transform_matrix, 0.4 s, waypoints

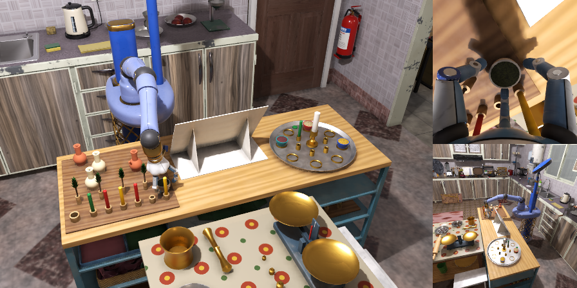R 664 1 43, -10 14 -98, 91 42 -3, 72, tips 0 -44 146, 38 22 147, -38 22 146. Base. Camera 1940 -206 1176, -76 26 -59, 33 95 0
matrix: -0.412 0.905 -0.101 0.664 0.895 0.423 0.142 0.001 0.172 -0.032 -0.985 0.043; gripper: 0.072; thumb: 0.000 -0.044 0.146; index: 0.038 0.022 0.147; middle: -0.038 0.022 0.146
base: 0.000 0.000 0.000

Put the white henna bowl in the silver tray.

matrix: -0.412 0.906 -0.100 0.664 0.895 0.423 0.142 0.001 0.171 -0.031 -0.985 0.040; gripper: 0.066; thumb: 0.000 -0.040 0.146; index: 0.035 0.021 0.147; middle: -0.035 0.020 0.146
